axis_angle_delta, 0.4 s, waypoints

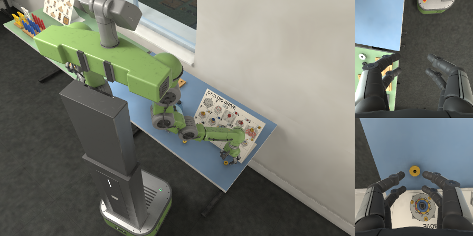R 315 -513 47, 0 0 -100, 27 96 0, 36, tips 19 -26 146, 18 26 146, -18 25 147, -18 -26 147. L 281 518 350, 1 0 -100, -100 6 -1, 56, tips 19 36 146, 18 -36 146, -18 -36 146, -18 36 146. Base. Camera -587 -561 1462, 57 26 -78, 45 -89 4

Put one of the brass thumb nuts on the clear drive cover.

right position: 0.0 0.2 -2.9; gripper: 3.6; thumb: 0.0 0.0 0.0; index: 0.0 0.0 0.0; middle: 0.0 0.0 0.0; ring: 0.0 0.0 -0.1
left position: 0.0 0.0 0.0; gripper: 5.6; thumb: 0.0 0.0 0.0; index: 0.0 0.0 0.0; middle: 0.0 0.0 0.0; ring: 0.0 0.0 0.0
base: 0.0 0.0 0.0
